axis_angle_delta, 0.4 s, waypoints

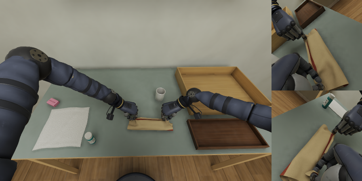R 459 -183 34, -3 2 -100, -11 99 2, 0, tips 16 41 122, 17 55 124, 7 44 63, -10 43 56, -22 42 51. L 464 25 35, -2 -2 -100, 1 100 -2, 0, tips 15 -41 123, 17 -54 124, 7 -45 63, -10 -43 56, -22 -42 51. Base. Head 0 49. Camera 128 0 674, 66 0 -75, 0 -100 0

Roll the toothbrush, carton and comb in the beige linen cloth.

right position: 0.7 0.0 -0.4; rotation: -0.05 1.00 0.05 8.6; thumb: 0.1 1.0 -0.4; index: 0.2 -1.1 -0.4; middle: 0.0 0.0 0.0; ring: 0.0 0.0 0.0; little: 0.1 -0.1 0.0
left position: 0.7 0.2 -0.4; rotation: 0.00 1.00 0.00 8.5; thumb: 0.1 -1.2 -0.5; index: 0.2 1.2 -0.5; middle: 0.0 0.0 0.0; ring: -0.1 0.0 0.0; little: 0.0 0.0 0.0
base: 0.0 0.0 0.0
